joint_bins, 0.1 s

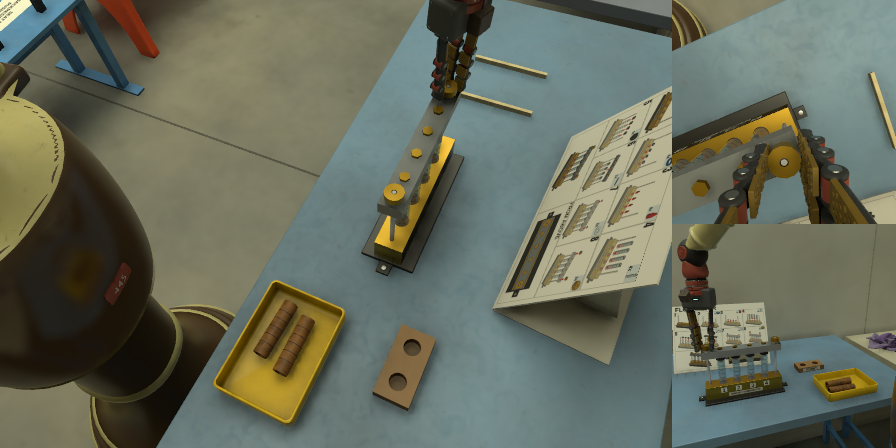R joints -39 48 24 58 1 51 68, 599 471 1025, -2 1 -100, 49 87 0, 28. Torso joints 422. Camera 648 -201 1668, -20 48 -86, 96 28 -7

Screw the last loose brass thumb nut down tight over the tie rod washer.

128 127 128 129 128 127 162 36 128
